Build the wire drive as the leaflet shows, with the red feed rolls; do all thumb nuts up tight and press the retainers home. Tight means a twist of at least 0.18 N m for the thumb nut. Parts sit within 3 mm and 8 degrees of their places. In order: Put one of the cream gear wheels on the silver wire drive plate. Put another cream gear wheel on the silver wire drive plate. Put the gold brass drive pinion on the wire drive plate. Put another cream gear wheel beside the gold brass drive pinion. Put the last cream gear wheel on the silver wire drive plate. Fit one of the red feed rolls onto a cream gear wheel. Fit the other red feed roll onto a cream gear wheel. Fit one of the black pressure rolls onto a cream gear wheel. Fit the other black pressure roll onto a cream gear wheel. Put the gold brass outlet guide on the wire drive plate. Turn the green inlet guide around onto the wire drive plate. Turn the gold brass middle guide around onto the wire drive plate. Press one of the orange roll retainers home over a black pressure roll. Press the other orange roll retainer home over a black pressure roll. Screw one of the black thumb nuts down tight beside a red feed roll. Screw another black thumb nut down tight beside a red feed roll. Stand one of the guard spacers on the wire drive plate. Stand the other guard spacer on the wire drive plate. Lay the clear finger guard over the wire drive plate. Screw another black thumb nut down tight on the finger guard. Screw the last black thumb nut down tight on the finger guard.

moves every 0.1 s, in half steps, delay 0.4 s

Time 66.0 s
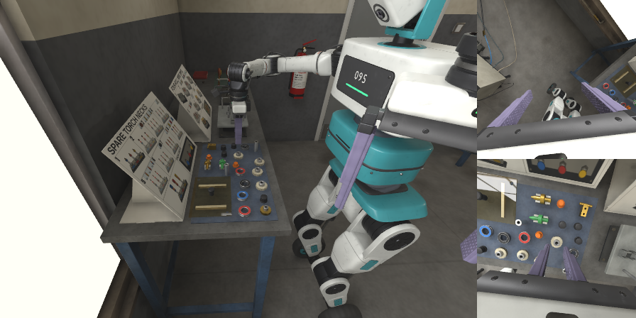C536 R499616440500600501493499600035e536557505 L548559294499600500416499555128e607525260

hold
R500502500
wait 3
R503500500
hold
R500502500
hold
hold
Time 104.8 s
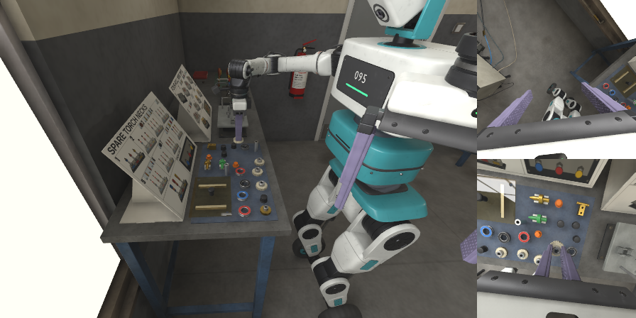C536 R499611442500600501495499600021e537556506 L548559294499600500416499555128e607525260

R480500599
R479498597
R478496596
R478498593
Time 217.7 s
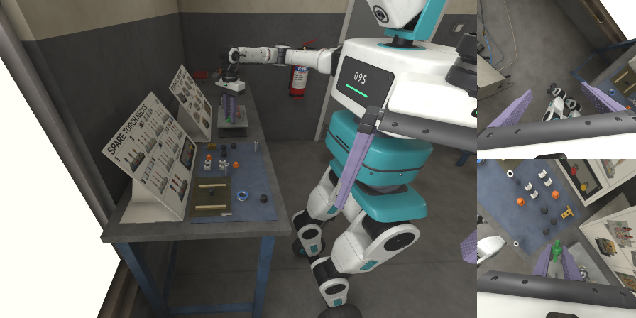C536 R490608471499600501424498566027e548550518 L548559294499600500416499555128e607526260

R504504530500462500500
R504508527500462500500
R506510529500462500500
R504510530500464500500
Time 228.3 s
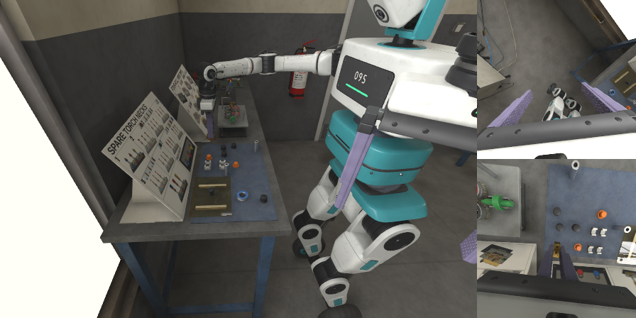C536 R469620456500600499499499400015e530554499 L548559294499600500416499555128e607525260

R509478514500534500500e510486515
R510474515500536500500
R510474515500536500500
R509474514500536500500
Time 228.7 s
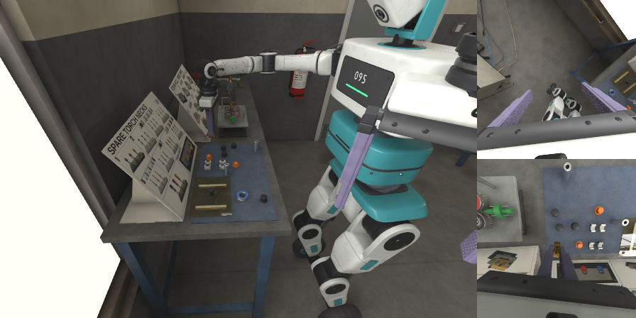C536 R470617458500600499485499401015e531554500 L548559294499600500416499555128e607525260

R507474515500538500500
R508474516499538498500
R510474515499536498500
R509474514500536500500
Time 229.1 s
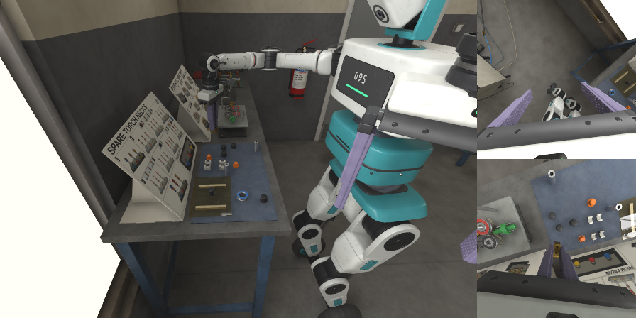C536 R472612461499600499459499409015e533551503 L548559294499600500416499555128e607526260

R507476515500538500500
R508482519500538500500
R509490524500536500500
R508496529500536500500
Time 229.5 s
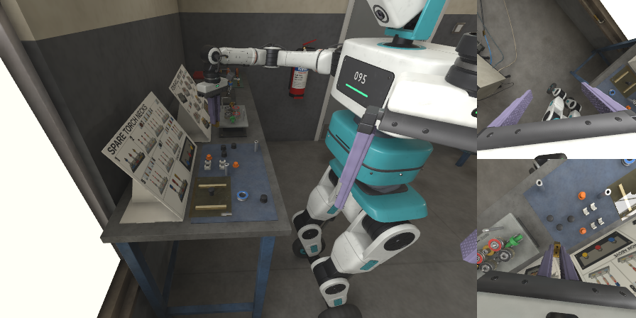C536 R474606464499600499435499424015e535549506 L548559294499600500416499555128e607526260

R508500529500538500500
R508500529500538500500
R507500528500536500500
R507500531500536500500
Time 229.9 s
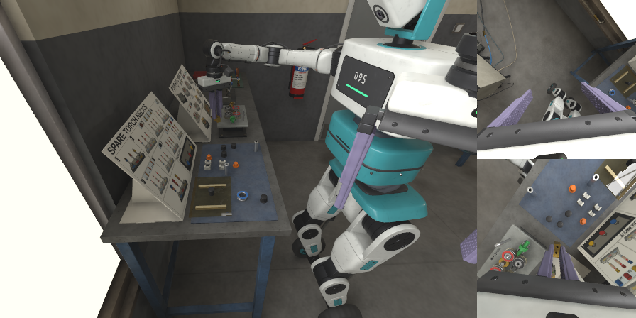C536 R476603469499600499417499445015e537548509 L548559294499600500416499555128e607526260

R507500528502536499500
R507498528502538499500
R507498528500538500500
R507498531500536500500
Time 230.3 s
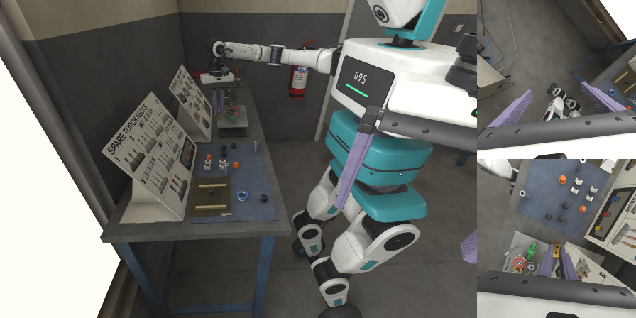C536 R477603475499600499404498471015e541548512 L548559294499600500416499555128e607526260

R507498531500536500500
R507498531500538500500
R507498531500538500500
R508500529500536500500
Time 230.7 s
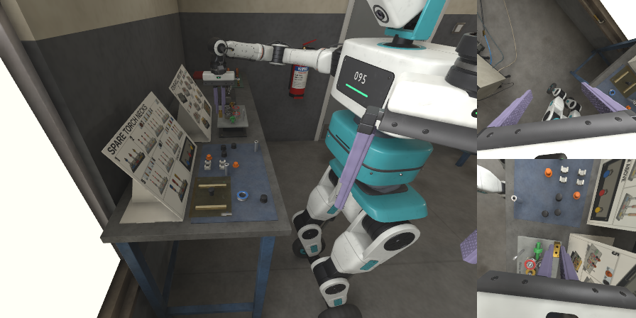C536 R479603481499600500400499499015e544548515 L548559294499600500416499555128e607526260

R510500531500536500500
R508500529500536500500
R508500529500538500500
R507500528500538500500
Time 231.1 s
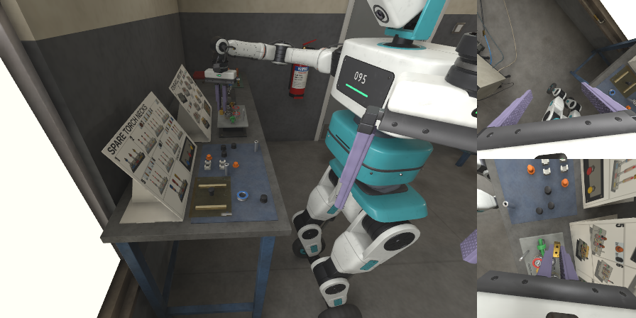C536 R480603488499600500404499527015e547548517 L548559294499600500416499555128e607526260

R507500528501536502500
R507498528503536500500
R508498529502538499500
R508498529500538500500
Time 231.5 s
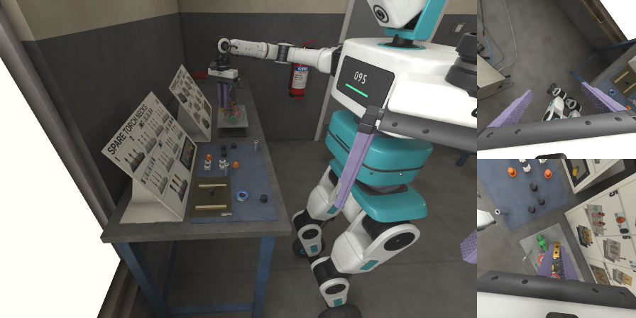C536 R482603494499600500415499553015e551548520 L548559294499600500416499555128e607526260

R507498528500536500500
R507498528500536500500
R507498531500538500500
R507500531500538500500
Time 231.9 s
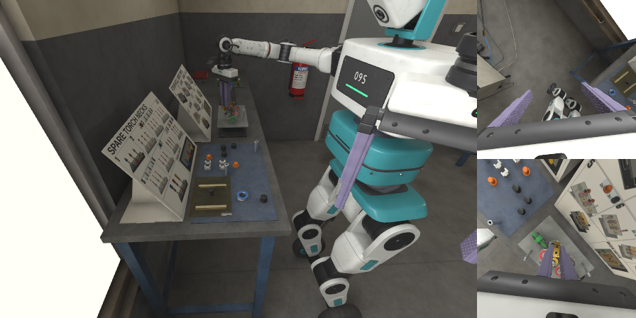C536 R484603500500600501434499575015e554547522 L548559294499600500416499555128e607526260

R507502528500536500500e514492507
R505510519500536500500
R500518510500536500500
R501522504500530500500
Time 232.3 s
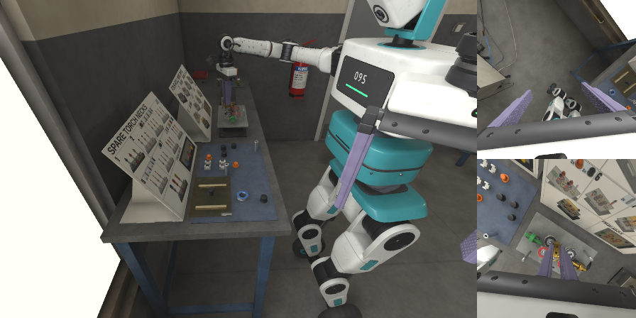C536 R485602507500600501457499590015e557547523 L548559294499600500416499555128e607526260

R500520503501524502500
R501514502501518502500
R501508502500512500500
hold
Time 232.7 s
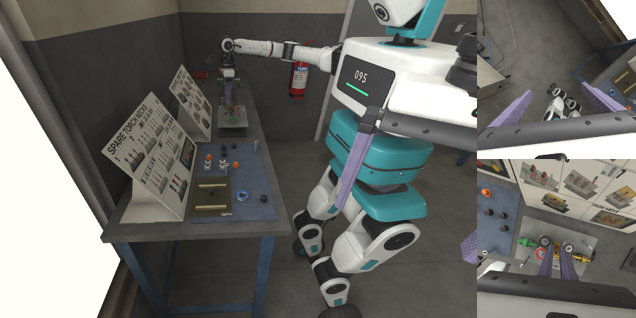C536 R486605510500600501483499599015e559546524 L548559294499600500416499555128e607525260

hold
hold
R502502499
R502506499
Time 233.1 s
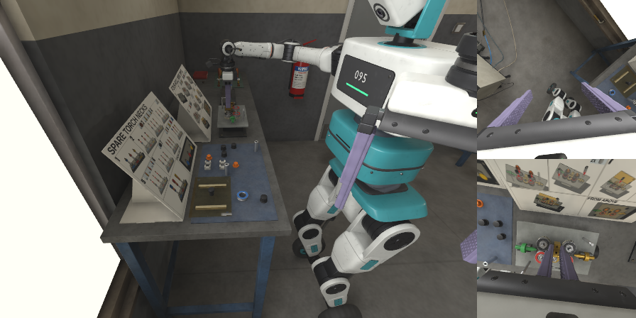C536 R486608511500600501495499600015e560547525 L548559294499600500416499555128e607525260

R500508500
R500508500
R500508500
R500508500
R500508500
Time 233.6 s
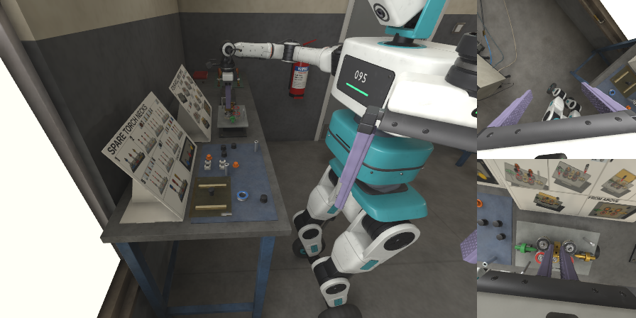C536 R486609511500600501495499600015e560547525 L548559294499600500416499555128e607525260

R502508499
R502512499
R502516499
R502518499
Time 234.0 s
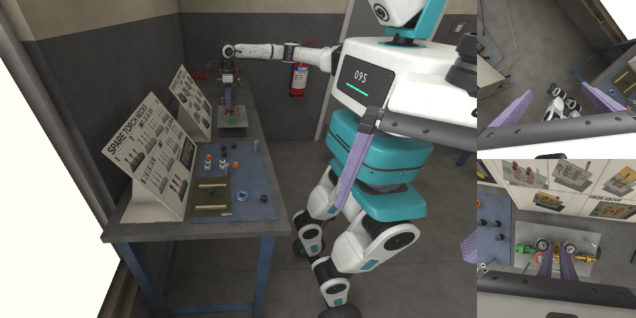C536 R486611511500600501495499600015e560548525 L548559294499600500416499555128e607525260

R500520500
hold
hold
R503516500
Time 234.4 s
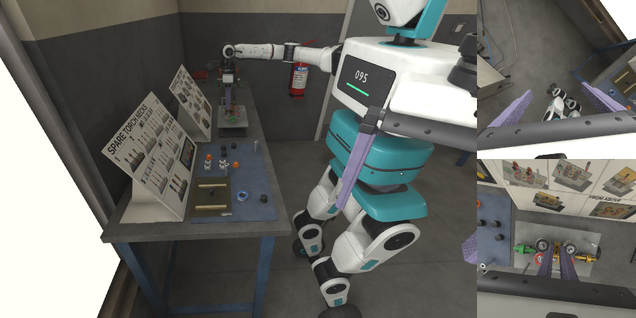C536 R486611511499600502495498600015e560548525 L548559293499600500416499555128e607525260

R503510500
R504506502
R503502503
R503500503
hold
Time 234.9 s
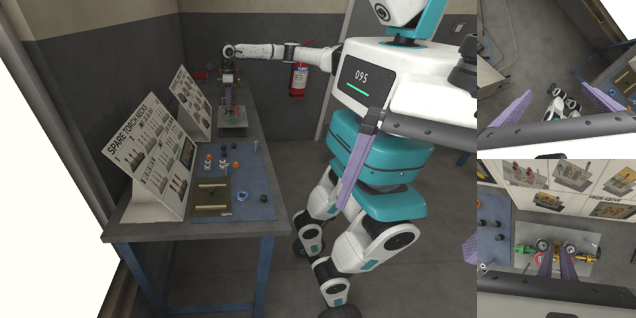C536 R486611511499600502495498600015e560548525 L548559293499600500416499555128e607525259

hold
R502500499
hold
R500502500
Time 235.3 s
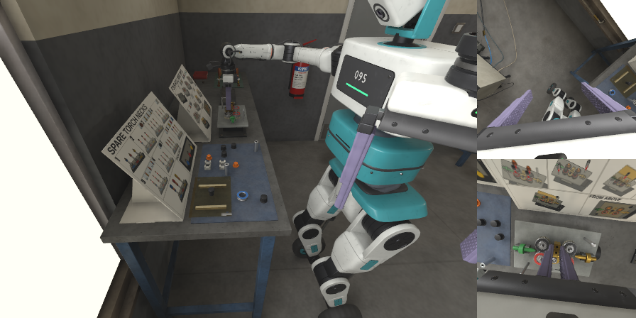C536 R486611511500600501495499600015e560548525 L548559294499600500416499555128e607525260

R500504500
R501504502
hold
hold
R502502499
